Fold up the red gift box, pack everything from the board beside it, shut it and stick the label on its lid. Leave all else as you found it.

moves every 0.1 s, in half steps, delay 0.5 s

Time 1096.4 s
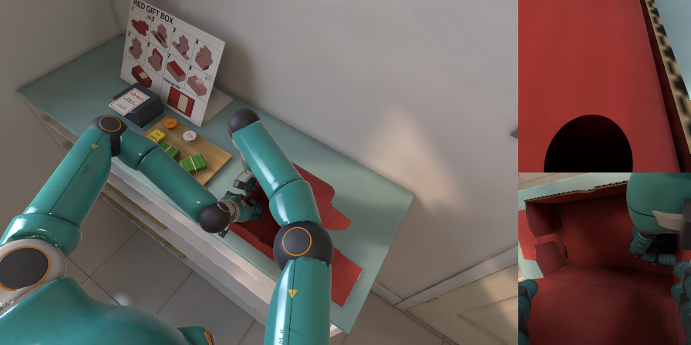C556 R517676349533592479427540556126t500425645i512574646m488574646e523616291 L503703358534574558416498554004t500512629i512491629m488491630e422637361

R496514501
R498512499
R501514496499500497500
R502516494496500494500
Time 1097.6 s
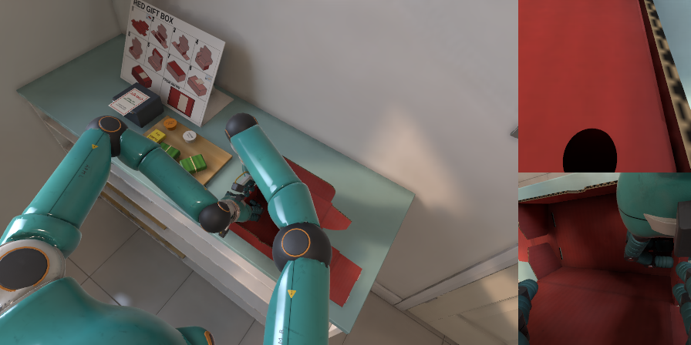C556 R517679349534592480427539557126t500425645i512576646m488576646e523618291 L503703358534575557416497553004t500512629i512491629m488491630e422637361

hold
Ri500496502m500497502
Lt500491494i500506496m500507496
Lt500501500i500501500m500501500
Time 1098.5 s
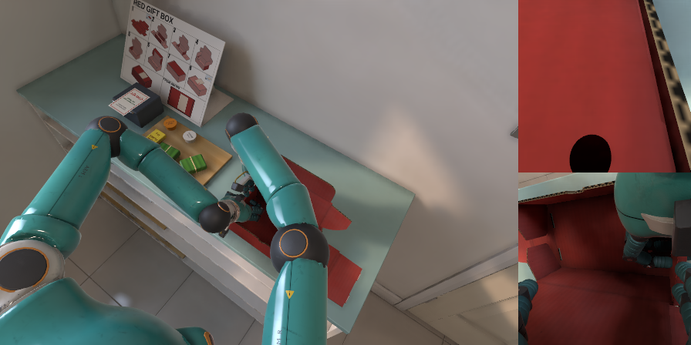C556 R516679349533592480427539557126t500425645i512575646m488575646e522618292 L503703358534575557415497553004t500512629i512491629m488491630e422637361

hold
Ri500494502m500496502 Lt500497498i500501499
Lm500501499
Lt500497498
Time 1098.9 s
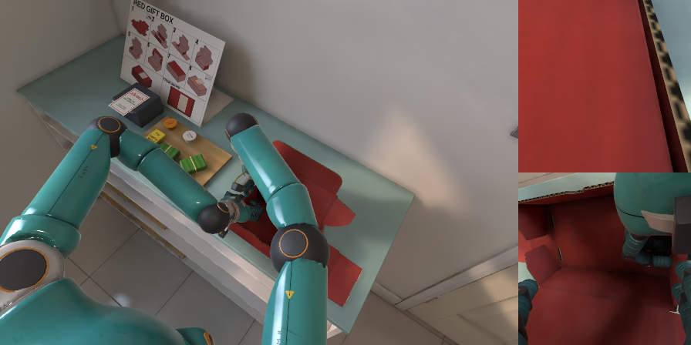C556 R516679349533592480427539557126t500425645i512575647m488575647e522618292 L503703358535574558416498554007t500514630i512490630m488489631e422637361

R508536488488498486500 Lt500497498
R508530488489498488500 Li500501499m500501499
R508522490490498492500m500497501 Lt500496498
R507514492491500495500 Lm500502499
R506504496494500494500
R503496497496498494500e484494503 Lt500496497
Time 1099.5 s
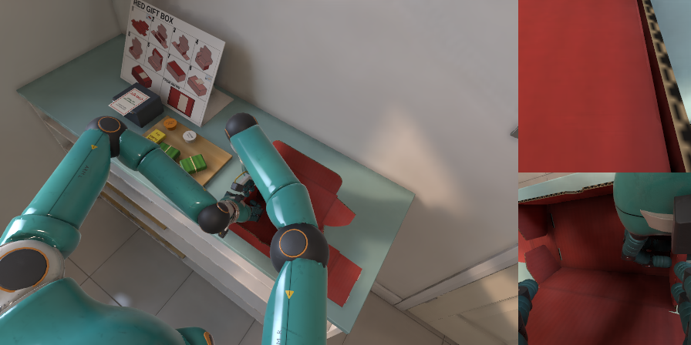C556 R516679349533592480428539557126t500425645i512574646m488574647e522618292 L503703358535574558416498553007t500514630i512490630m488490631e422637361

R503488499i500495502 Li500502499
R501478498497500497500
R499482497i500501499m500501499
R501492498i500504498m500502499
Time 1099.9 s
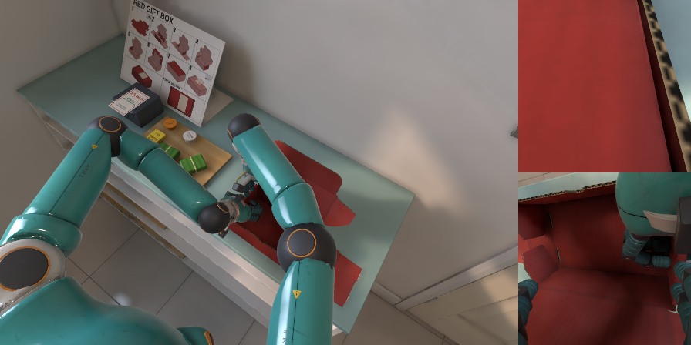C556 R516679349531593481426537557126t500425645i512574647m488574647e525618291 L503703358534574558416498553006t500513630i512490629m488490630e422637361

Lm500503499
hold
Rm500501500
Lt500505498i500494500m500493499
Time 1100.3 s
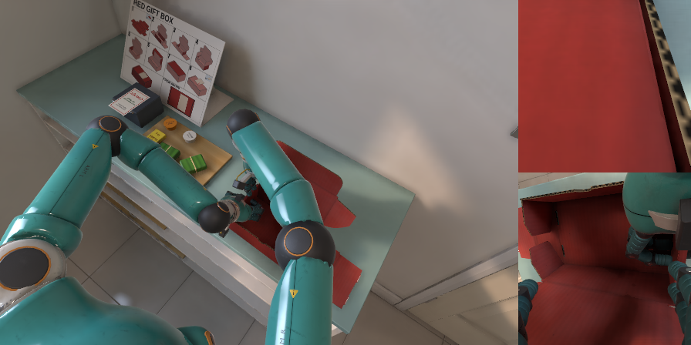C556 R517675349533592480427538556126t500425645i512570648m488571648e524615291 L504702359535574558416498554006t500513629i512490629m488489631e422637361

L501500498t500507499i500491500m500492499
Lt500507500i500490501m500491500
L501498498t500505500i500493501m500495501
L501500498t500501501i500495501m500499501
hold
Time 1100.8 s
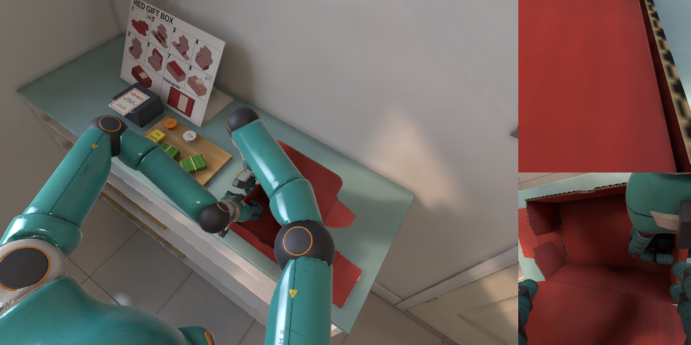C556 R517675349533592479427539556126t500425645i512573647m488573647e523615291 L503703359535574558416498554005t500513629i512490629m488490631e422637361

Li500499501
Li500501501
hold
Lt500497499i500502499m500502499
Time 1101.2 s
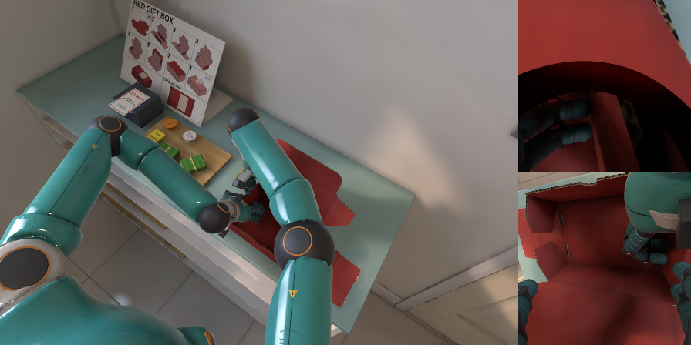C556 R517675349533592479427539556126t500425645i512573647m488574647e523615291 L504702358535574558416498554022t500520628i512480630m488481630e422637361

R506496487504500506500 Lt500492496i500506496m500506497
R514490471511500516500 Lt500485492i500512494m500512494
R522484459516500522500 Lt500483490i500514493m500515492
R523484457515498524500 Lt500487493i500510495m500513493
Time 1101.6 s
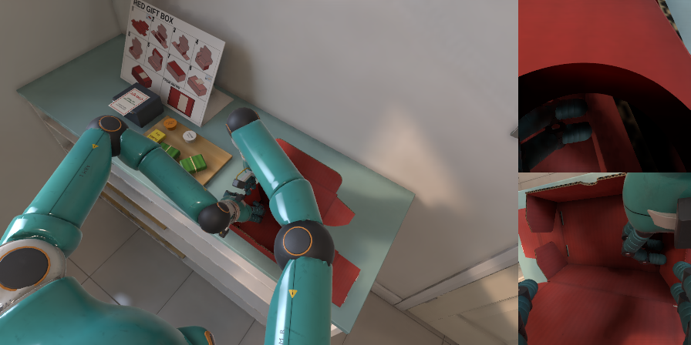C556 R517675349533592479427539556126t500425645i512573647m488574647e523615291 L504702358535574558416498554023t500520629i512478631m488482631e422637361

R529490449518494527500e616476435 L499502502t500490496i500508498m500512495
R540496435522486530500 Lt500493498i500505499m500509497
R549500428522476530500 Lt500497500i500502500m500507498
R554502431520462523500 Lt500500501i500500501m500504498
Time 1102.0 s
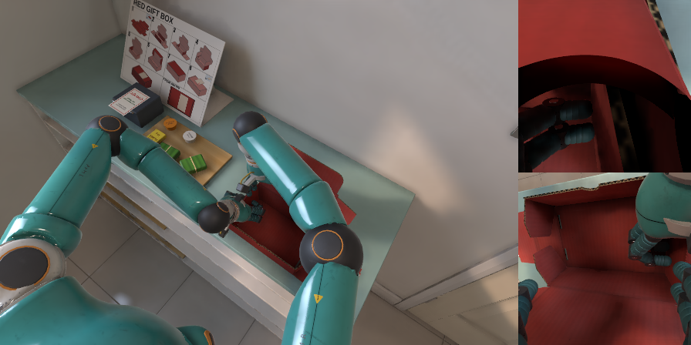C556 R519673345527595485424530558126t500425645i512573647m488574647e533612288 L504702358535574558416498554011t500513626i512484628m488486629e422637361

R553506440518452514500 Lt500502502i500498501m500503499
R551510447518448510500 Lt500502502i500498501m500502499
R548512455516448507500e554516412 Lt500502502i500498501m500501499
R547512459517448506500e542512417 Lt500500501i500500501m500503499
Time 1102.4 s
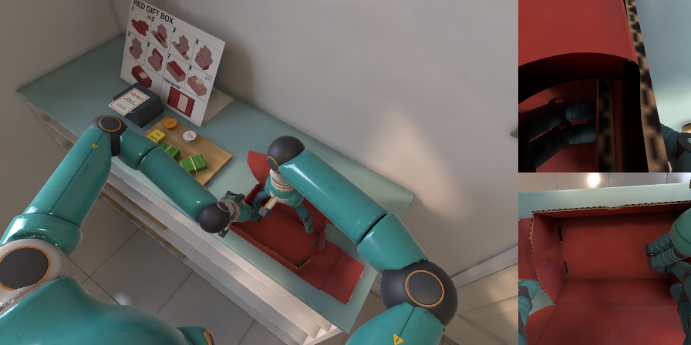C556 R526671333507600501416506554126t500425645i512573646m488574647e559607273 L504702358535574558416498554006t500510626i512487628m488487630e422637361

R544514462519448506500 L498502499m500503499
R542520468521450507500
R538526474523452507500 Lm500502499
R535532482527454509500
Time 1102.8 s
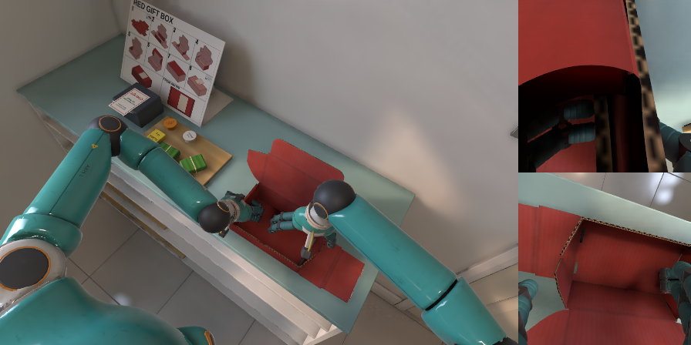C556 R537673320493599516403490521126t500425645i512573646m488574647e580610251 L504702358535574557416498554010t500513628i512484630m488487630e422637361

R533536488530454510500 Lt500500501m500501499
R530540491532456511500
R527544496534458511500 Li500499500
R523548499536458512500 Lm500501500
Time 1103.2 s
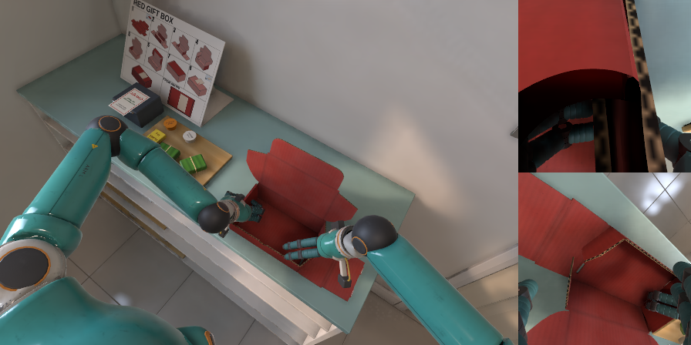C556 R546676313481595526403486481126t500425645i512573646m488574647e588615232 L504702358535574558416498554011t500514629i512484631m488487631e422637361

R523550499535458514500 Lt500500499
R523552501537460514500
R518542502530468510500
R508522501518482504500e498526499
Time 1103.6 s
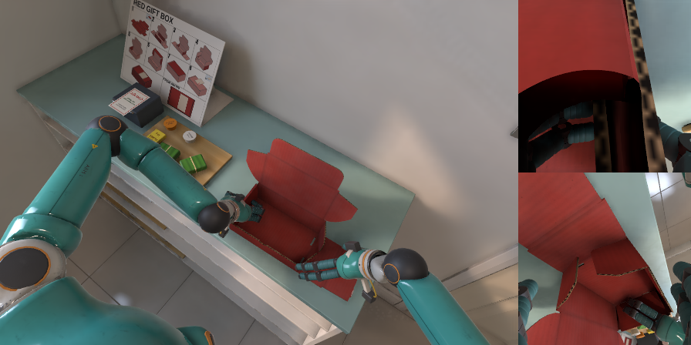C556 R552684311463585537416487447126t500425645i512573646m488574647e592623218 L503702358535574558416498554011t500514630i512484631m488487630e422637361

R502504501
hold
hold
hold
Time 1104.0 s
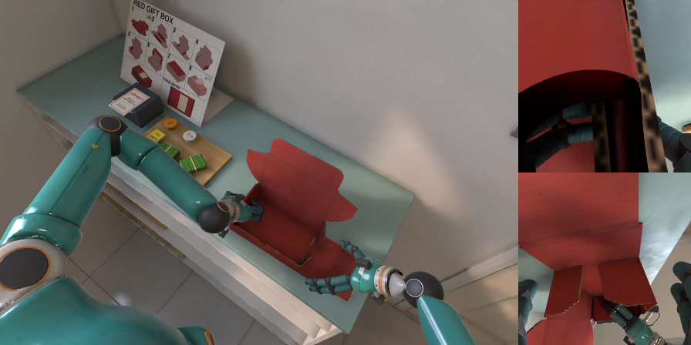C556 R556693311445571544434495425126t500425645i512573646m488574647e592637212 L503702358535574558416498554012t500515630i512483631m488486631e422637361

hold
Rt500496498i500505498m500504498
Rt500487493i500514493m500513493
Rt500479486i500522487m500522487
Rt500478483i500523485m500524484
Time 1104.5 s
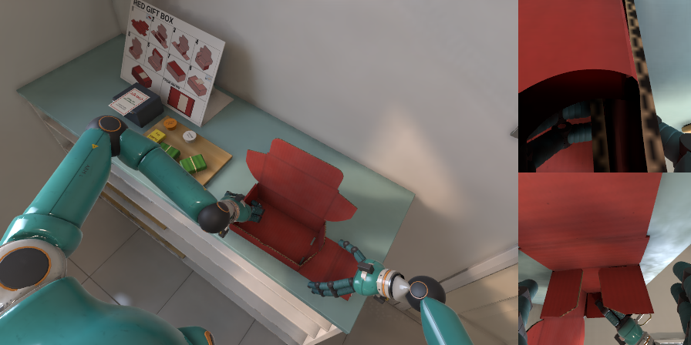C556 R557696311440567544440500420126t500425645i512573646m488574647e592640212 L503702358535574558416498554012t500515629i512483631m488486631e422637361

Rt500484487i500517488
hold
Rt500497497
hold
R501502503t500503503i500497502m500497502
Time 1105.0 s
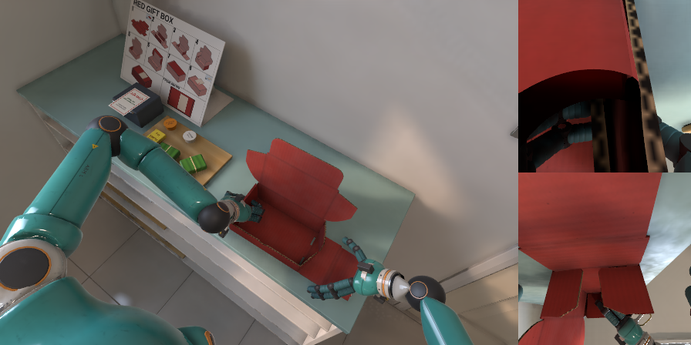C556 R557696311441567544440500420126t500410636i512589638m488589639e592640212 L503702358535574558416498554012t500515629i512483631m488486631e422637361

R506508519503492505500t500512510i500487508m500488508
R512516535506486508500t500512510m500487508
R505520531504488508500t500507506i500490506e489544539
R494516517t500504503i500498501m500498500e492532518
R486514510i500498501m500499501e495518509
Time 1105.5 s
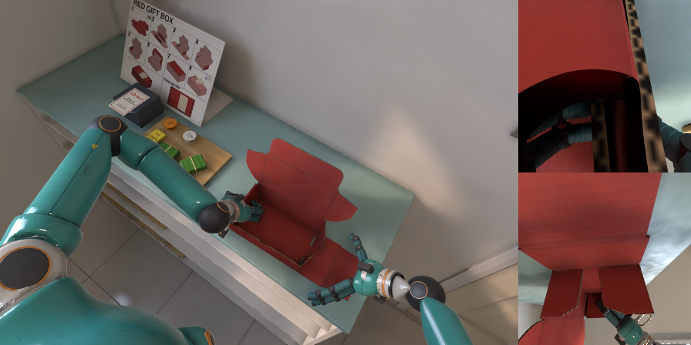C556 R557696311441567544440500420126t500398626i512602629m488601629e592640212 L503702358535574557416498554012t500515629i512483631m488486631e422637361

R479512512e494510511
R474510517m500499501
R468506521
R466504520
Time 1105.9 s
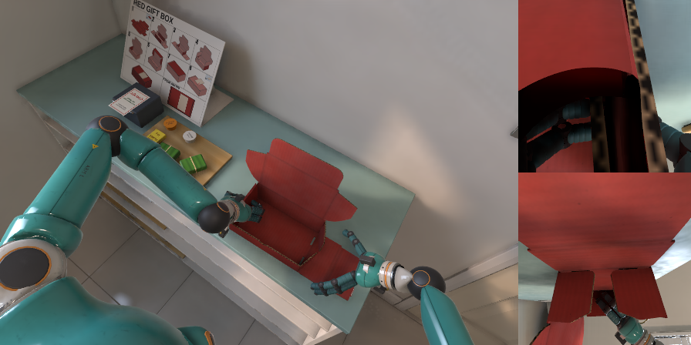C556 R558698316434563541446500416126t500409635i512590637m488589637e590647219 L503703358535574557416498554012t500515629i512483631m488487631e422637361

R465500522
R468500521
R471500518
R484500510
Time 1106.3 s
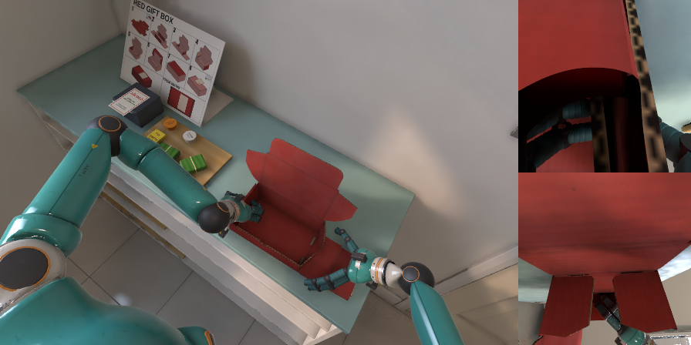C556 R555701318434563541447500415126t500411636i512588637m488589637e589650222 L503702358535574558416498554013t500515629i512483631m488487631e422636361

R495500503
hold
hold
Rt500508505i500493505m500492505
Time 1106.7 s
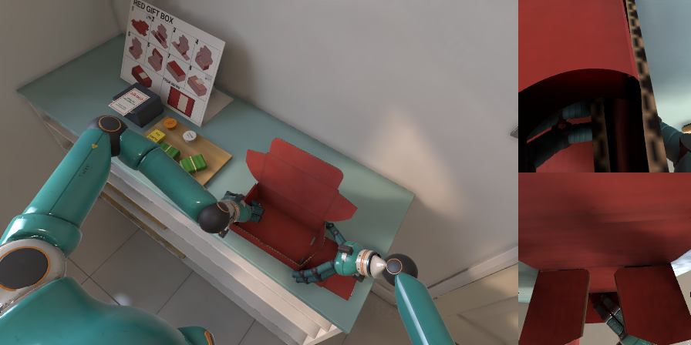C556 R547701324434563541447500415126t500411637i512588637m488588638e588651226 L503702358535574557416498554013t500515629i512483631m488487631e422637361

R499500502t500512508i500489508m500488508
Rt500512508i500488508m500500499
R497500501t500502500i500498500m500497501
Rt500513504i500491502m500489504
Rt500525507i500482505m500477509
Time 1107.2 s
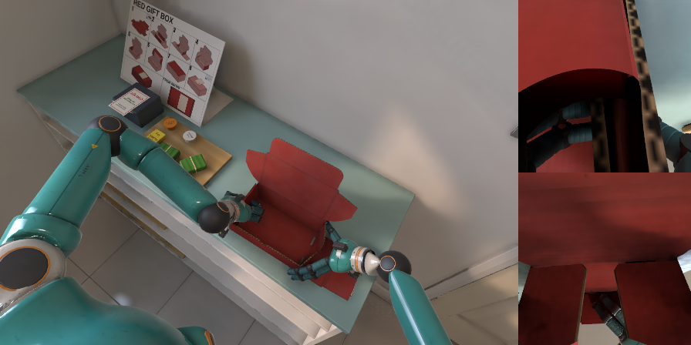C556 R545701325434563541447500415126t500411637i512588638m488588638e587652227 L503702358535574557416498554013t500515629i512483631m488487631e422637361

R497500501t500531508i500478506m500474509
R497500501t500527507i500477506m500479507
Rt500528508i500475508m500478508
R497498501t500522507i500481507m500483507
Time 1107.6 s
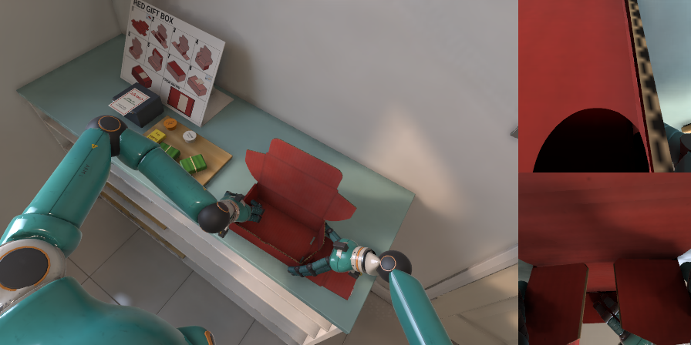C556 R545701325434563542446500416126t500419642i512578644m488584640e587652227 L503702358535574558416498554013t500515630i512483631m488487631e422637361

Rt500515505i500487505m500489505
Rt500510503i500491503m500493503
R495498503t500507503i500493503m500495503
Rt500506502i500494502m500496502
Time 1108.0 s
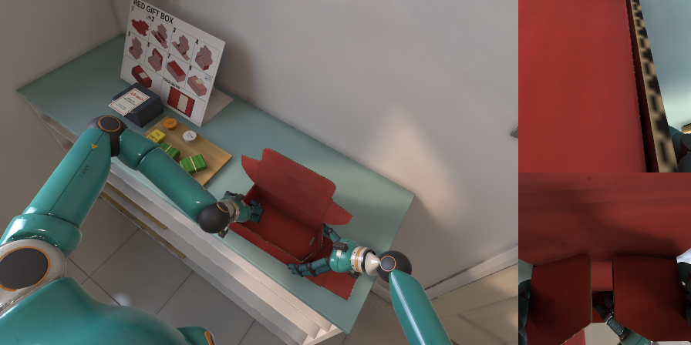C556 R545701325434563542446500416126t500426645i512573645m488575644e587652227 L503702358535574558416498554013t500516630i512483631m488487631e422637361

R497498503t500505502i500494502m500496502
R497498503t500504502i500495502
R497496503i500496502m500496502
Rt500503502i500497501m500497502
R497496503t500504502i500496502
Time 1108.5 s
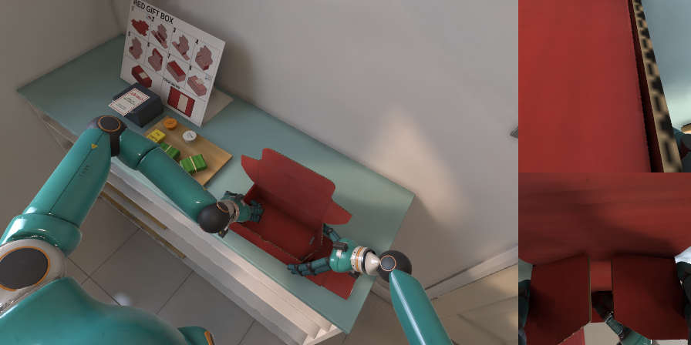C556 R545701325434563541447500415126t500424644i512574646m488577645e587651227 L503702358535574558416498554013t500516630i512483631m488487631e422637361

Rt500507503i500494502m500494502
Rt500508503
hold
Rt500509504i500492503m500494503
Rt500513505i500489504m500492504 Lt500494498i500503499m500503499
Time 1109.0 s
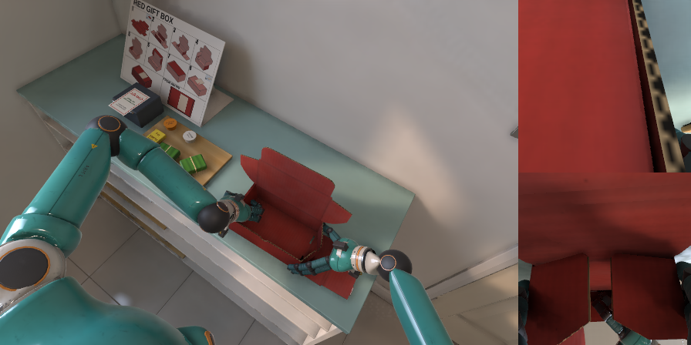C556 R544700325434563541447500415126t500422644i512574647m488579645e587651227 L503702358535574558416498554014t500516630i512483631m488487631e422637361

Rt500515505i500487504m500491504 L501502503t500488494i500508496m500508496
Rt500513504i500488503 L501504504t500483489i500512493m500512493
Rt500510504i500490503m500492503 L501504503t500483489i500511494m500512493
Rt500509503m500493503 L502506501t500486491i500506497m500509495
Rt500506503i500492503m500495502 L502506501t500488493i500504499m500507496
Rt500505502i500494502m500496501 L502508501t500490494i500502500m500506497
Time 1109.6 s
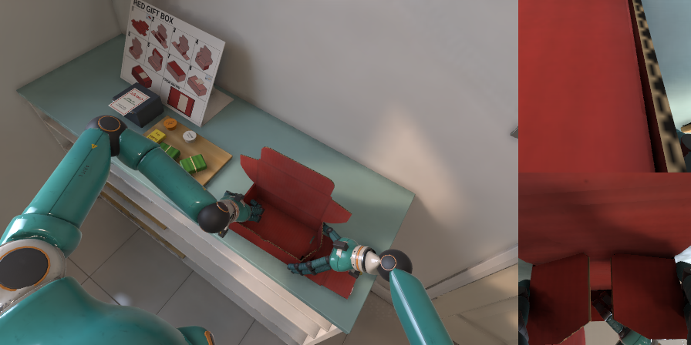C556 R545700325434563541447500415126t500423645i512574647m488578645e587651227 L503702358535574558416498554013t500516630i512483631m488487631e422637361

Rt500504502i500496502m500497501 L502510501t500492495i500501500m500505498
Rt500507503i500494503m500496502 Lt500493497i500500501m500503499
Rt500510504i500491503m500495503 L502510501t500494497i500499501m500502499
Rt500513505i500488504m500492504 Lt500495497i500498501
Rt500512504m500492503 Lt500496498m500501500
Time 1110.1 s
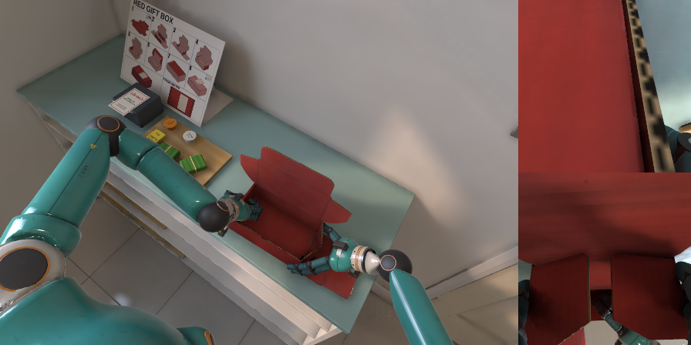C556 R544700325434563541446500416126t500422644i512573647m488577645e587651227 L503703359534574558415497553004t500512629i512490628m488491629e421637361

Rt500510504i500490503m500493503
Rt500508503i500491503m500494502 L502512501
L504514501503502497500
Rm500495502 L504518501504502495500
Rt500510504i500490503m500495502 L504522501504502495500i500501500m500502499
Rt500511504i500489503m500494502 L503524503506502496500t500494498
L503526503m500503499
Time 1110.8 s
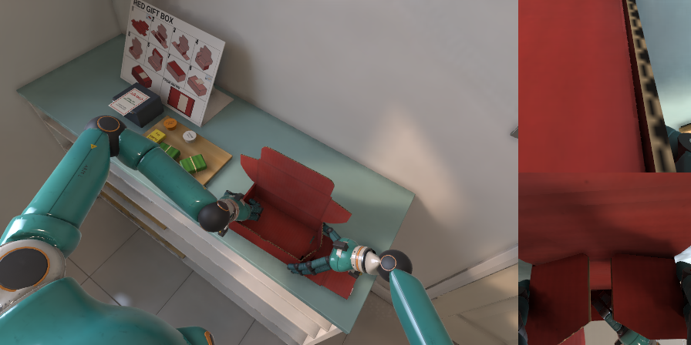C556 R544700325434563541446500416126t500423644i512573647m488577645e587651227 L503703359534574558415497553006t500512629i512488629m488490630e422637361

L503526503506502496500t500493497i500501499m500503498
Rt500510504
Rt500507503i500492503m500497502 L503526503i500501500
Rt500505502i500495502m500498501
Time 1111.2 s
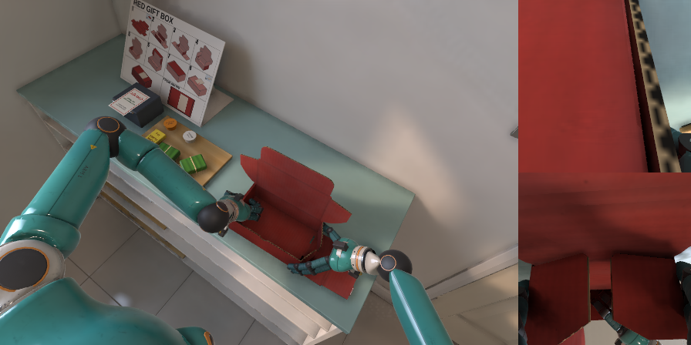C556 R544700325434563541446500416126t500423644i512573647m488577645e587651227 L503703359535574558415498553006t500513628i512488629m488491630e421637361

Ri500494502
Rm500497502 L503522503t500496499m500502500
L501516503503502497500t500499500m500501500
R499500504 L499512502503502499500t500501500i500498500m500499500
Rt500505502i500496502 L497508503503502499500t500502500i500497500m500498500
Rt500504502i500497502 L496508505503500497500
Rt500503502i500498501 L498514506506500494500i500499500
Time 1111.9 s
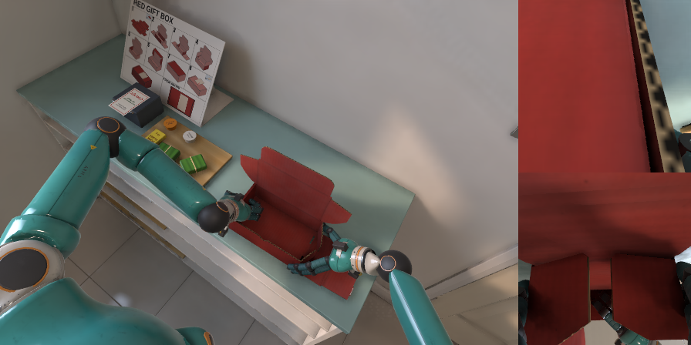C556 R544700325434563542446500416126t500422644i512574646m488577645e587651227 L503703359534574558415498553005t500513628i512490629m488491629e421637361

Rm500497501 L498518506509500492500
Rt500506503i500495502m500495502 L497522503508500494500i500501499m500500499
Rt500508503 L497526503508500496500
Rt500509503i500494502m500495502 Li500501500
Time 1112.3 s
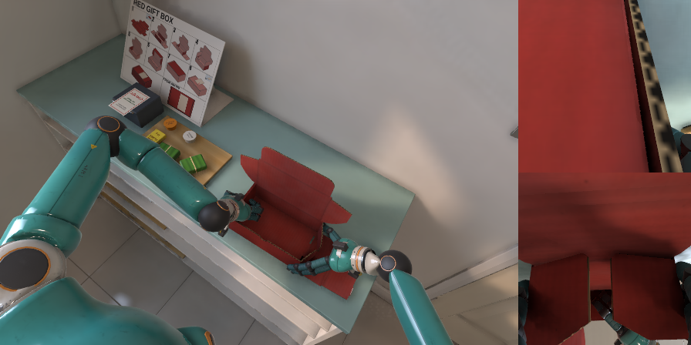C556 R544700325434563541446500416126t500422644i512574646m488579645e588651227 L503703359534575557416497554008t500515629i512488629m488490629e421637361

Rt500509503i500493502 L494526504t500499499
Rt500510504i500492503m500494503 L494526504510500495500
Rt500511505i500491503m500493503
hold
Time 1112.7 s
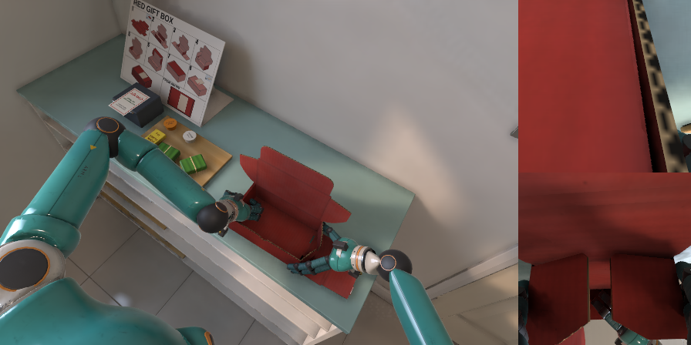C556 R544700325434563542446500416126t500421644i512574647m488578645e587651227 L503703359536573559415498553010t500516629i512487629m488489629e421638361

Rt500510504i500492503m500494503 L496526505t500498501i500498502m500499502
Rt500509503i500493502m500495502 L500530506t500496500i500500501m500500501
Rt500508503m500496502 L504532506513500494500t500494498i500502500m500502500
Rt500507503i500494502 L508536507t500499501i500500501m500498501
Rt500507503m500496501 L508538507513500494500t500499501i500499501
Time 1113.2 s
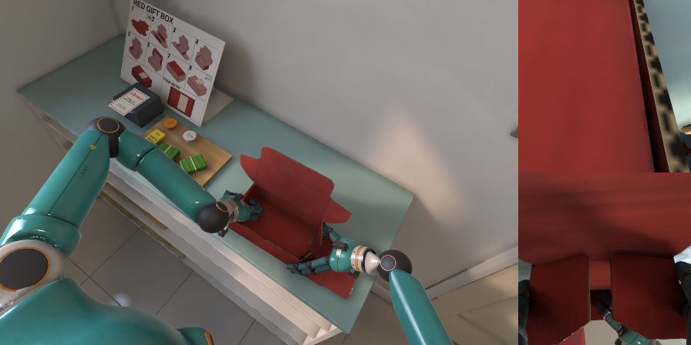C556 R544700325434563542446500416126t500422644i512573647m488577645e587651227 L503703359535574558415498553010t500516628i512488628m488489629e421638361

Rt500507503m500496501
Rt500506503i500495502m500497501 Lt500496500
Rt500509504i500493503m500497502 Lt500494499
Rt500512504i500490503m500495502 Lt500493499
L501528509507504492500t500492498i500498502
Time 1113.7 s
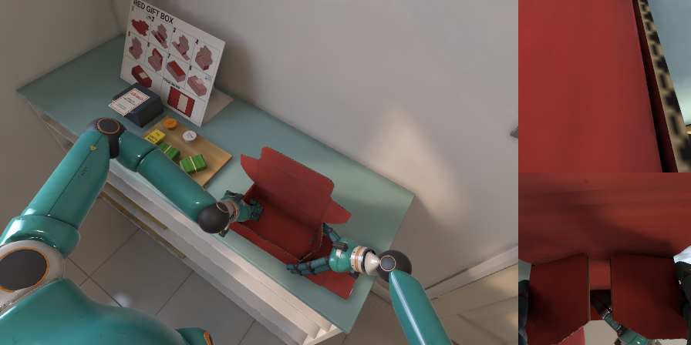C556 R544700325434563542446500416126t500422644i512573647m488578645e587651227 L504703359535573558415498553009t500516629i512488629m488489630e422638361

Rt500510503 Lt500491498
Rt500510504i500489504 Lt500490497
Rt500507503i500492503m500497502 L500526506506504494500t500494498i500493503m500496500
Rt500506503i500493503 L499518504504504495500t500494497
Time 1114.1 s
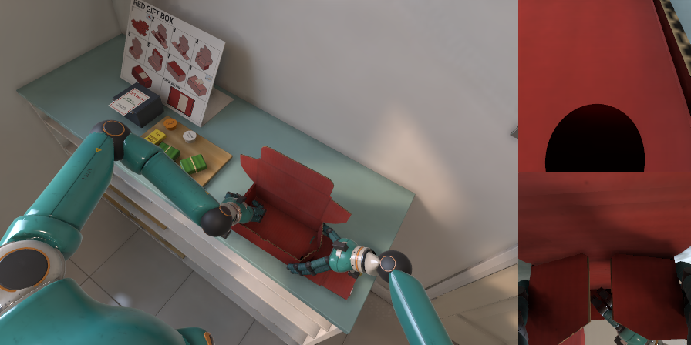C556 R544700325435563542446500416126t500422644i512574647m488578645e587651227 L504704359534572560415497552014t500519631i512488629m488487631e424639361

Rt500505502i500494502 L499510502501504496500i500492503
Ri500495502m500496502 L499502502501502496500i500492503e497494501
Rt500504502i500496502 L500494500501502496500t500494497i500492503
Rt500503502i500497501 L500490500t500494496i500494502
Ri500498500m500497501 L503486499
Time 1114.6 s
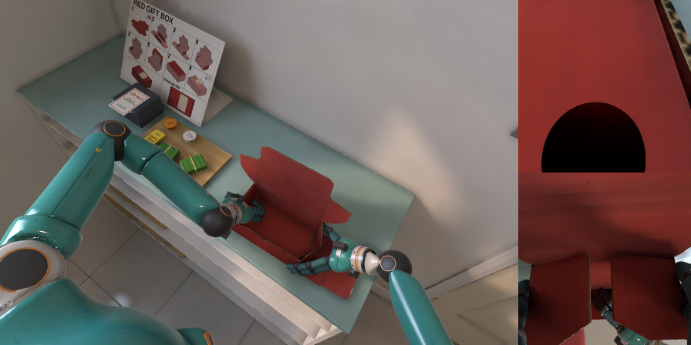C556 R544700325434563542446500416126t500423644i512574647m488577645e588651227 L504704359533572561414496552014t500518631i512487630m488486631e424639361

Rt500506503i500495502m500495502 L503490499i500498501
Rt500508503i500494502 L503494499501504498500
Rt500509503i500493502m500494502 Lt500494495i500501500
Rt500509503i500492503m500493503 Li500502500
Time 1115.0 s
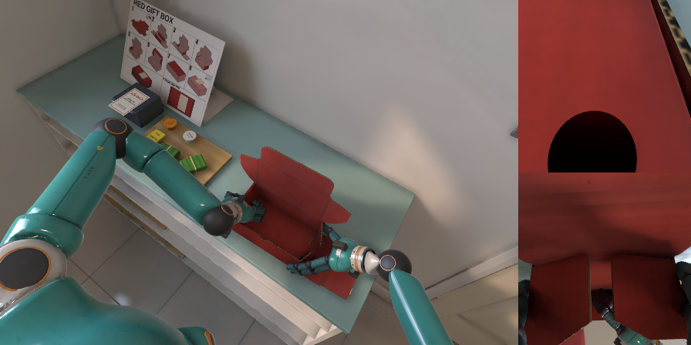C556 R544700325434563541446500416126t500423644i512574647m488579645e588651227 L504704359532573560414496551018t500518631i512482631m488483631e425638361

Rt500510504i500491503m500492503
Rt500511504i500489503m500492503 Lt500493494i500503499
Rt500512505i500488504m500491504 L500502500503502497500i500503499
Rt500512504m500492503 L500502500506502494500i500504499
